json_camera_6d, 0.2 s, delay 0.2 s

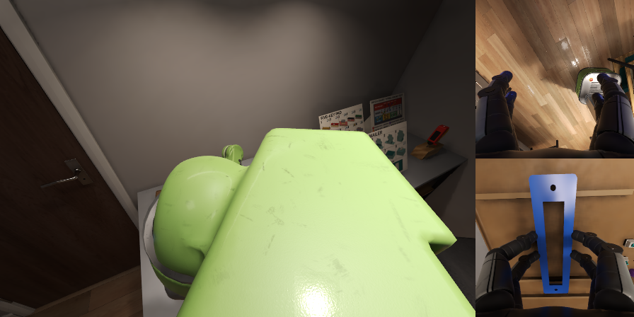R -22 173 959, 0 77 64, 26 62 -74, 50, tips 19 -33 146, 18 33 146, -18 33 146, -18 -33 146. L -470 855 -60, 0 77 64, 9 -64 77, 126, tips 18 74 147, 18 -74 147, -18 -74 147, -18 74 147. Base. Head -85 40. Camera 780, 0 -77 -64
{"right": {"position": [-0.022, 0.173, 0.959], "rotation": [0.967, -0.166, 0.196, 0.256, 0.620, -0.742], "gripper": 0.050, "thumb": [0.019, -0.033, 0.146], "index": [0.018, 0.033, 0.146], "middle": [-0.018, 0.033, 0.146], "ring": [-0.018, -0.033, 0.146]}, "left": {"position": [-0.470, 0.855, -0.060], "rotation": [-0.996, -0.055, 0.067, 0.087, -0.637, 0.766], "gripper": 0.126, "thumb": [0.018, 0.074, 0.147], "index": [0.018, -0.074, 0.147], "middle": [-0.018, -0.074, 0.147], "ring": [-0.018, 0.074, 0.147]}, "base": [0.000, 0.000, 0.000], "head": [-1.484, 0.693]}

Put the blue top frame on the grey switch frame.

{"right": {"position": [-0.033, 0.200, 0.892], "rotation": [0.964, -0.171, 0.203, 0.266, 0.614, -0.744], "gripper": 0.036, "thumb": [0.019, -0.018, 0.143], "index": [0.018, 0.011, 0.141], "middle": [-0.018, 0.011, 0.141], "ring": [-0.018, -0.011, 0.141]}, "left": {"position": [-0.470, 0.855, -0.060], "rotation": [-0.996, -0.056, 0.067, 0.087, -0.638, 0.765], "gripper": 0.126, "thumb": [0.018, 0.074, 0.147], "index": [0.018, -0.074, 0.147], "middle": [-0.018, -0.074, 0.147], "ring": [-0.018, 0.074, 0.147]}, "base": [0.000, 0.000, 0.000], "head": [-1.484, 0.693]}
